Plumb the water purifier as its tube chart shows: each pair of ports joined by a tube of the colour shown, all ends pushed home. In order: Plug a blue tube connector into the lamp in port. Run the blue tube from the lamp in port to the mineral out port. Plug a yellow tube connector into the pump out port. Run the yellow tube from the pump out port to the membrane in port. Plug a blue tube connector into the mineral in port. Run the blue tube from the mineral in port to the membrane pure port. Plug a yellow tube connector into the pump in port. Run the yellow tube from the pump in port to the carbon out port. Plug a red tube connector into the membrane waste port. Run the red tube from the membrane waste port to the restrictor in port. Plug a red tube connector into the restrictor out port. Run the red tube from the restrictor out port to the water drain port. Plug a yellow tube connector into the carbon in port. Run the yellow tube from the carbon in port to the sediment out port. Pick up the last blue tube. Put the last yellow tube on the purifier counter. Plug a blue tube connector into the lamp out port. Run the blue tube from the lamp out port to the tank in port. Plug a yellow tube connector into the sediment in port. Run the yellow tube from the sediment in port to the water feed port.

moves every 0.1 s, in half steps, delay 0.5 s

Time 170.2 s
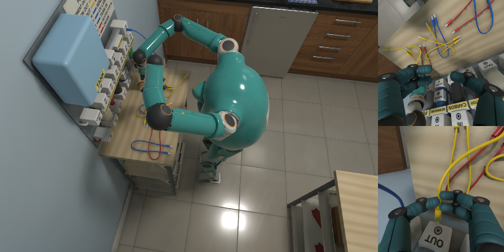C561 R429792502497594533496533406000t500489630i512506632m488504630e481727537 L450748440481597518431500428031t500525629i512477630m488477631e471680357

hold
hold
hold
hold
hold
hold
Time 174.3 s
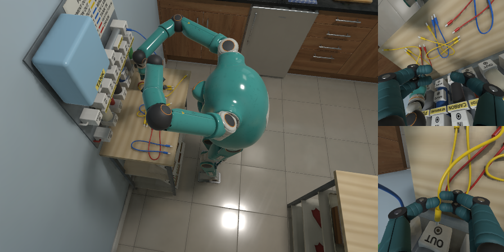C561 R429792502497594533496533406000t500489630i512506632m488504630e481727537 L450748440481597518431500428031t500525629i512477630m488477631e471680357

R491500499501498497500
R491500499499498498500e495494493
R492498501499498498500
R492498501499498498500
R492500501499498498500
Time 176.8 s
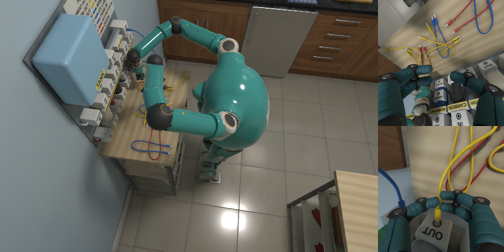C561 R422792503498594533499533406000t500489630i512506632m488504631e478727533 L450748440481597518431500428031t500525629i512477630m488477631e471680357

R488496502
R490498501
hold
R490500501
R488500502
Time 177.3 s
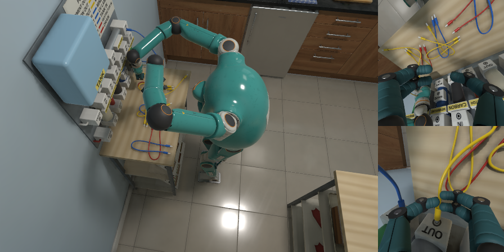C561 R422791503498594533499533406000t500489630i512506632m488504631e478727532 L450748440481597518431500428031t500525629i512477630m488477631e471680357

hold
hold
hold
R486498503
hold
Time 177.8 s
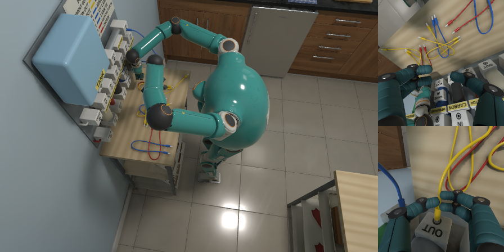C561 R422791503499594533499533406000t500489630i512506632m488504631e478727532 L450748440481597518431500428031t500525629i512477630m488477631e471680357

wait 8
R484498503
hold
R482498504
hold
R482498504501500502500
hold
hold
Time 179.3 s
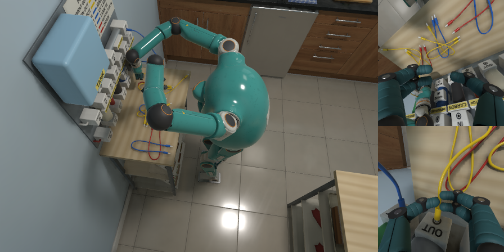C561 R421791503499594533499533406000t500489630i512506632m488505631e478727532 L450748440481597518431500428031t500525629i512477630m488477631e471680357

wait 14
R480496505
hold
R482496504
R483496506
hold
hold
R483498506
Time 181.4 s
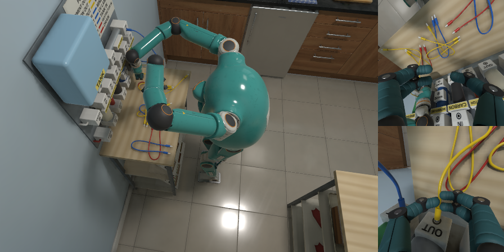C561 R421791503499594533499533406000t500489630i512506631m488505631e478727532 L450748440481597518431500428031t500525629i512477630m488477631e471680357

hold
R484500503
R484500503
R486502503
hold
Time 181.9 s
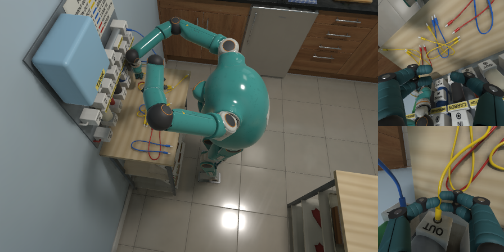C561 R421791503499594533499533406000t500489630i512506631m488505631e478727532 L450748440481597518431500428031t500525629i512477630m488477631e471680357

R486500503
R484500503
hold
R484498503
hold
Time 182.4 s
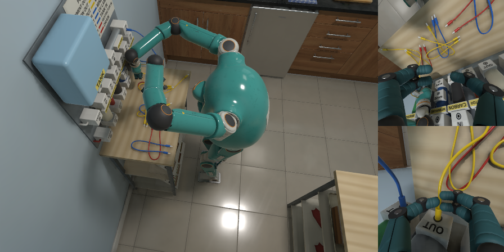C561 R420791503498594533499533406000t500489630i512506631m488505631e477727531 L450748440481597518431500428031t500525629i512477630m488477631e471680357

R482498504
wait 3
R486500503
R497500503
R509500501
R515500499
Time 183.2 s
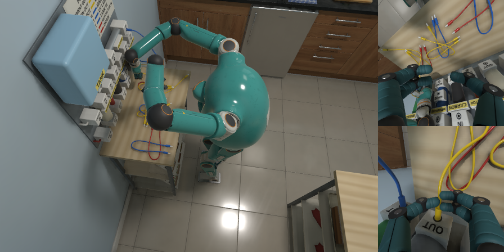C561 R420791503499594533499533406000t500489630i512506631m488505631e477727531 L450748440481597518431500428031t500525629i512477630m488477631e471680357

R515500499499500498500
Rt500507496i500494497m500495497
hold
hold
R506502500
hold
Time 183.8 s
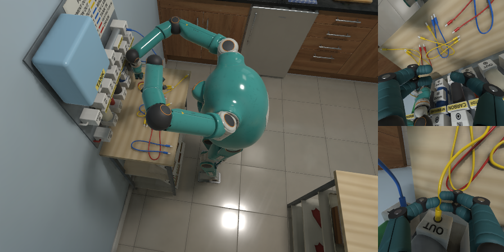C561 R421791503497594533499533406000t500489630i512506631m488505631e478727533 L449749440481597518431500428031t500525629i512477630m488477631e471680357

R506502498
hold
R506502500
hold
hold
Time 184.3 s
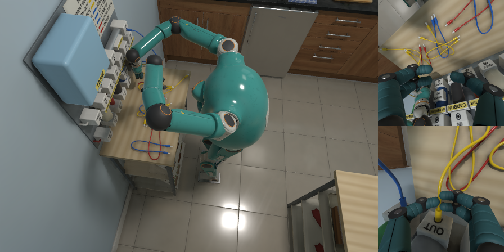C561 R421791503498594533499533406000t500489630i512506631m488505631e478727533 L449749440481597518431500428031t500525629i512477630m488477631e471680357

hold
R504502501t500505496i500497497m500497497
Rt500496498i500508499m500508499
Rt500489500i500515499m500515499
Rt500488501i500516500m500516499
Rt500491501i500511500m500511500
Ri500504500
Rt500499499
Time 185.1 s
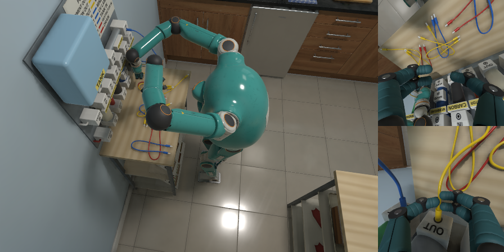C561 R421791503498594533499533406000t500489630i512506631m488505631e478727533 L450748440481597518431500428031t500525629i512477630m488477631e471680357

hold
R500496500t500501500
R501484496500504500500
R503472490498508501500
R510466480498512501500
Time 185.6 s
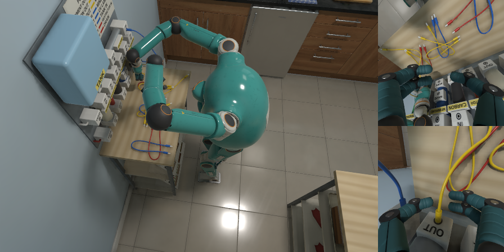C561 R422791503498594533499533406027t500477630i512521630m488521630e478727533 L450748440481597518431500428031t500525629i512477630m488477631e471680357

R521464469496516501500
R537472459496518501500m500499501
R550482455496520501500m500500501
R557490458496524501500t500502499i500499500m500498500
R558494467494528502500t500500499i500500501m500499500
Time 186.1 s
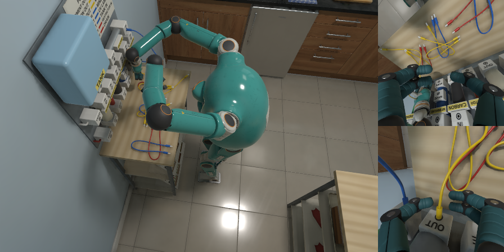C561 R422787502499595532495532405026t500478630i512521630m488521630e478725532 L450748440481597518431500428031t500525629i512477630m488477631e471680357

R552498479494530500500t500501500i500499501e510494516
R545500490492532501500i500500501
R541502496492532503500i500499500
R539502497494532502500
R537502497494532502500
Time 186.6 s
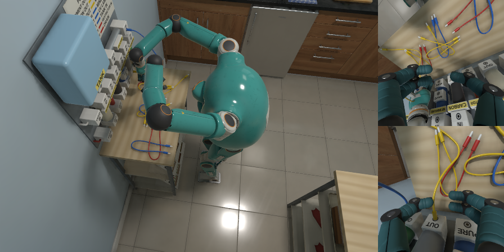C561 R434781490503596529476529407025t500479629i512521630m488520631e479723533 L450748440481597518431500428031t500525629i512477630m488477631e471680357

R535504496492532503500
R534504499492532503500
R532504499492532503500m500499500
R532504499492532503500i500499500
R530504500494532502500
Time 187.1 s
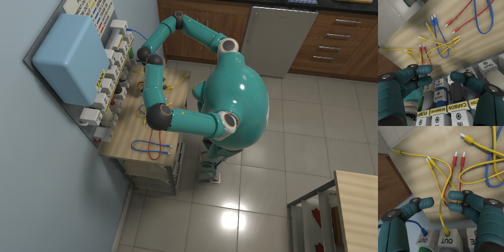C561 R447781487508597521448522417024t500479629i512520631m488520631e483722539 L450748440481597518431500428031t500525629i512477630m488477631e471681357

R527506499494532502500
R527506499495532504500
R528506501495532504500e520494521
R529506503497532503500
R527508505497532503500t500501500
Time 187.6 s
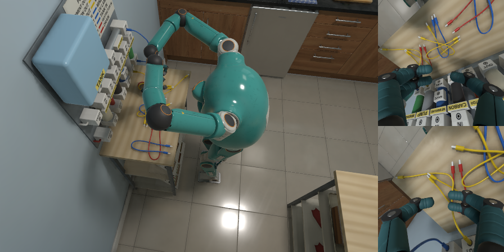C561 R456782487510599511425515436023t500479630i512520631m488519631e488723545 L450748440481597518431500428031t500525629i512477630m488477631e471681357

R527508510497532503500
R527512516499534503500
R526514520499534504500
R527516522499532504500
R526518525499532503500i500499500m500499500
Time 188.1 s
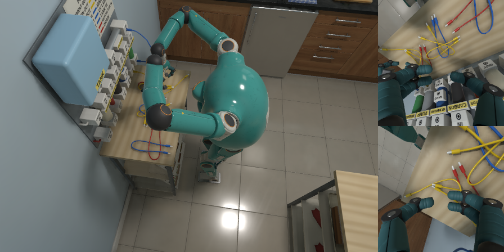C561 R463784487509600505408510462023t500479630i512519631m488519631e493723551 L450748440481597518431500428031t500525629i512477630m488477631e471681357

R525520527499532503500
R525522529501532504500
R524522532501532504500
R525524534499532503500t500501500
R525526534499532504500
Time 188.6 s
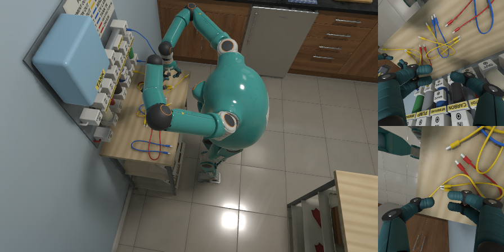C561 R471788491506600501400506493022t500480630i512519631m488519631e502723558 L450748440481597518431500428031t500525629i512477630m488477631e471681357

R525528534501532504500
R523528530501532504500
R523530528501532504500i500499500
R521534529501532504500m500499500
R521540529501532504500
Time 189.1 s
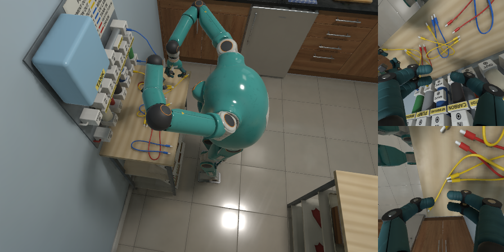C561 R478794500502600500403503524021t500480630i512518631m488518631e514724565 L450748440481597518431500428031t500525629i512477630m488477631e471681357

R518540528501530502500t500501500
R514536523501524502500
R510528518501516502500
R508518512501510502500
R504508505501506502500
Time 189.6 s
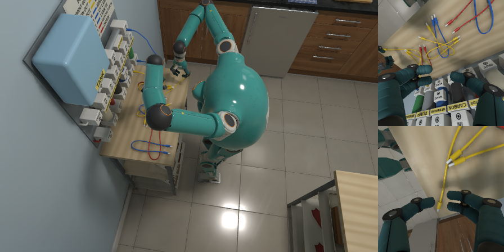C561 R484803508499600501415499552020t500481630i512518631m488518631e524725569 L450748440481597518431500428031t500525629i512477630m488477631e471681357

hold
hold
R498504501
R496510501e492500496
R494518502500502500500
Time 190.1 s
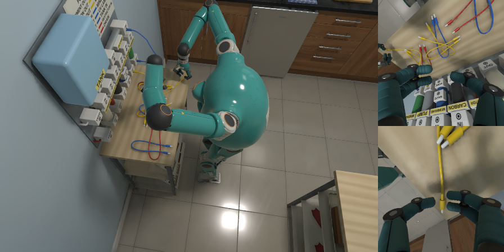C561 R487811513497600502425497566019t500482630i512517631m488517631e528727570 L450748440481597518431500428031t500525629i512477630m488477631e471681357

R494524500500504500500
R498528501
R498524501
R498516501
R500510500
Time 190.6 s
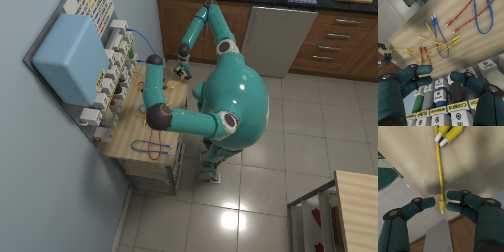C561 R487812513497600502426496567019t500482630i512517631m488517631e527727570 L450748440481597518431500428031t500525629i512477630m488477631e471680357

hold
hold
hold
R500500500
R500502500
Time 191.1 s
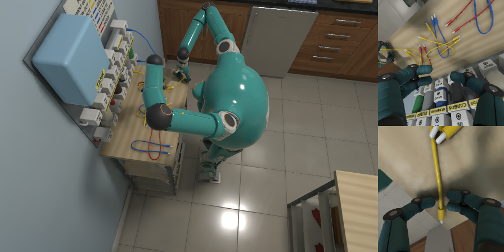C561 R486818514497600502427497568019t500482630i512517631m488517631e525730570 L450748440481597518431500428031t500525629i512477630m488477631e471680357

Rt500505500i500495500m500495500
hold
Ri500495500m500495500
Rt500503500i500495500m500495500
Rt500503500i500495500m500495500
Rt500503500i500495500m500495500
Rt500504500i500495500m500495500
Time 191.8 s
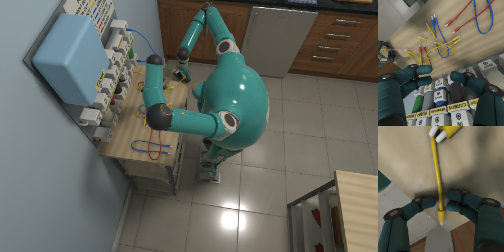C561 R486819513497600502427497568012t500485630i512515631m488514631e525731570 L450748440481597518431500428031t500525629i512477630m488477631e471680357

Rt500504500i500494500m500495500
Rt500505499i500494499m500494499
Rt500500499i500493499m500494499
R500504500t500502498i500497498m500498498
Rt500504497i500496497m500496497
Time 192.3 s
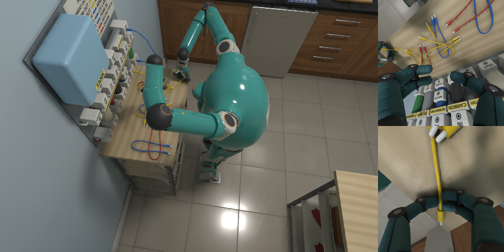C561 R486819513497600502427497568003t500488630i512509631m488509631e525731570 L450748440481597518431500428031t500525629i512477630m488477631e471680357

R500502500t500508496i500495496m500495497
Rt500509496i500494496m500494497
Rt500508496
hold
hold
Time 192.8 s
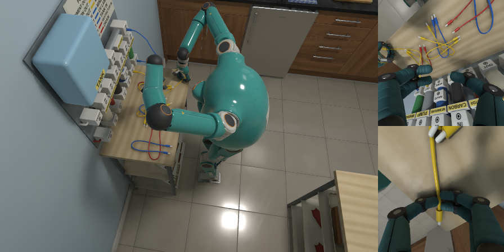C561 R486819514497600502427497568002t500488630i512506632m488506631e525731570 L450748440481597518431500428031t500525629i512477630m488477631e471680357

hold
R500498500
R500492500
R500486500
R500482500
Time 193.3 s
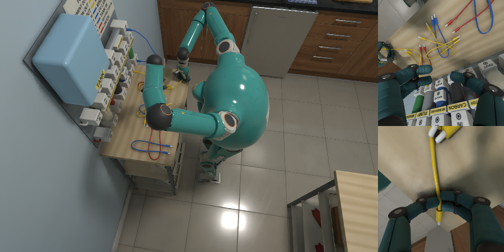C561 R486819514497600502427497568000t500489630i512506631m488506631e525731570 L450748440481597518431500428031t500525629i512477630m488477631e471680357

R500480500
R500476500
R497460499500492500500
R494444496499484498500
R490438491499480498500
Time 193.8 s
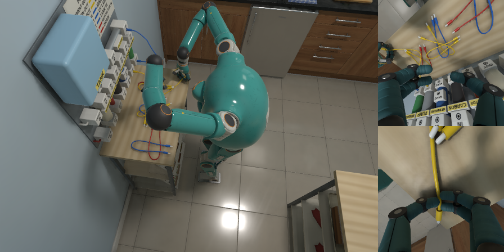C561 R486816514497600502427497568000t500489630i512506631m488506631e526729570 L450748440481597518431500428031t500525629i512477630m488477631e471680357

R489438487501476497500
R488442485501472497500
R486448484499470498500
R486454484499468498500
R488456483499468498500
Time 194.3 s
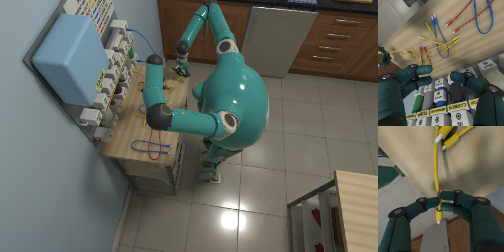C561 R485804513497600501420497560000t500489630i512506631m488506631e528723570 L450748440481597518431500428031t500525629i512477630m488477631e471680357

R485458482499468498500
R485460482501468497500
R484462480502468499500e476484487
R484462480500468500500 Le499502496
R486462477500468500500
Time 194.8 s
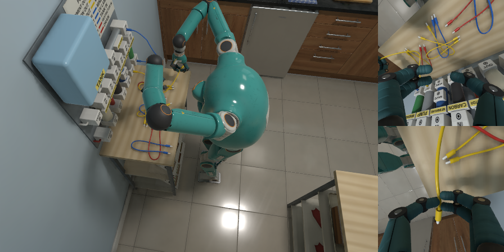C561 R481789508499600501406498535000t500489630i512506631m488506631e525719568 L450748440481597518431500428031t500525629i512477630m488477631e471680357

R484466474501468497500
R480456473503468501500
R481462471503468501500
R482462468500466500500
R481464471500468500500
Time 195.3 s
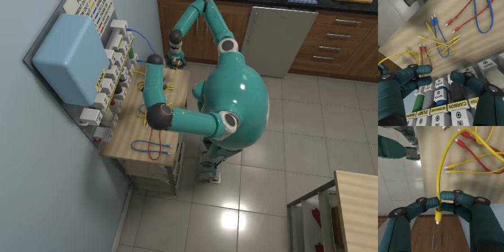C561 R477779503499600501400499505000t500489630i512506631m488506631e518717565 L450749440482597517431500428031t500525629i512477630m488477631e471681357

R479466471503468501500e468484475
R479466469503468501500
R479466471502468499500
R477470472502468499500
R476472474501468502500
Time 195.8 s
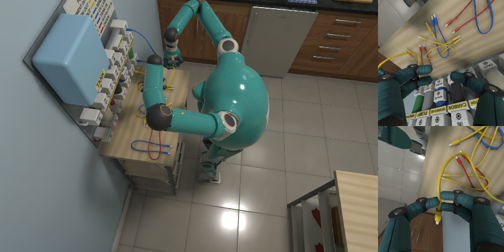C561 R472768495498600502404499474000t500489630i512506631m488506631e508714559 L450748440481597518431500428031t500525629i512477630m488477631e471681357

R477474476501468502500
R477476478503468501500
R476480479503468501500
R474482481502468499500
R473484484502468499500
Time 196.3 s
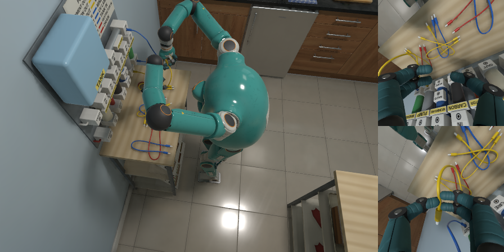C561 R465759487497600503416499445000t500489630i512506631m488506631e499711552 L450748440481597518431500428031t500525629i512477630m488477631e471681357

R469486485503468501500
R467486486503468501500
R468486488503468501500
R466488489503468501500e483492476
R462488488504468501500e487484475
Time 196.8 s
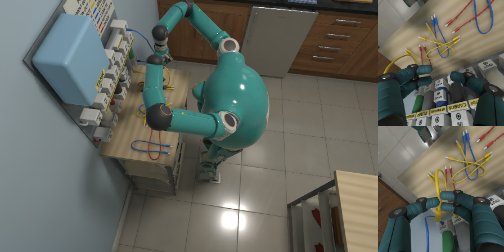C561 R458754482496600504437501422000t500489630i512506631m488506631e492710546 L450748440481597518431500428031t500525629i512477630m488477631e471681357

R458488489504468501500e489480474
R455488493503468501500
R450494496502468499500
R443492501503472501500
R438494505503478501500
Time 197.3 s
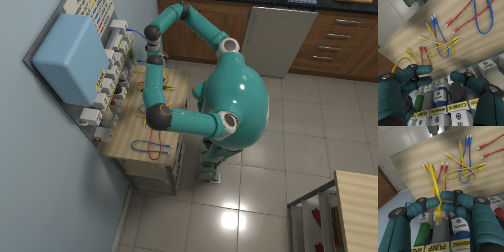C561 R449750479494600506464503407000t500489630i512506631m488506631e487709539 L450749440481597518431500428031t500525629i512477630m488477631e471681357

R445496507503484501500
R454498508501490502500
R467500508501494502500e495496487
R479500505
R490498501
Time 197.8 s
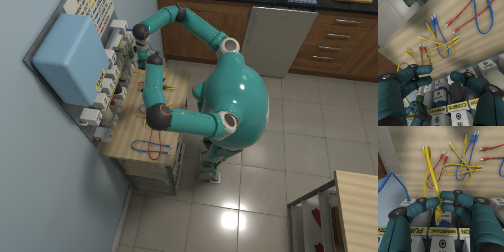C561 R434748478493600506490505401000t500489630i512506631m488506631e482708532 L450748440481597518431500428031t500525629i512477630m488477631e471681357

hold
R498500501
hold
hold
hold
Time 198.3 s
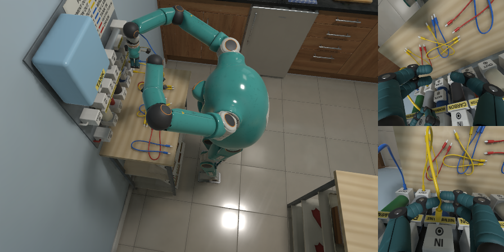C561 R426747480492599506496506400000t500489630i512506631m488506631e481708529 L450748440481597518431500428031t500525629i512477630m488477631e471680357

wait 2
R497498499499498498500
R493498498
R491500499500498500500
R491500499
R492498501500498500500
